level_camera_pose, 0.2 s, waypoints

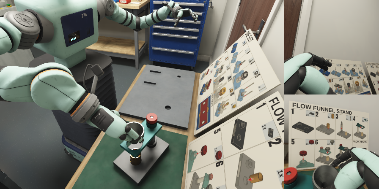R -25 326 253, 44 82 36, 63 0 -78, 33, tips 13 7 105, 13 67 106, 5 38 53. L 208 240 856, -20 39 -90, -83 42 37, 81, tips 13 10 103, 18 -89 104, 3 -89 105. Camera 492, -1 63 77, 100 1 0
R494581313544582536563500422033t500500500i500500500m500500500 L552560464480539410417542537081t500500500i500500500m500500500

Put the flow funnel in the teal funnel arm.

R494582313545582537563500422018t500512499i501489499
